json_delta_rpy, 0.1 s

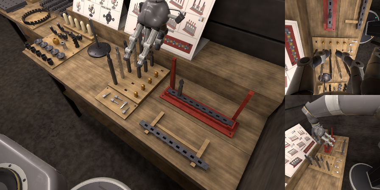R 678 -55 241, -8 1 -100, -98 19 8, 17, tips 0 -21 176, 30 124 157, 0 19 178, -30 124 157. Base. Camera 170 -303 668, 52 33 -79, 47 -88 -6

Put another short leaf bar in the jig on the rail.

{"arm": {"position": {"x": 2.3, "y": 21.4, "z": -9.6}, "rotation": {"roll": 0.1, "pitch": -0.3, "yaw": -0.1}}}
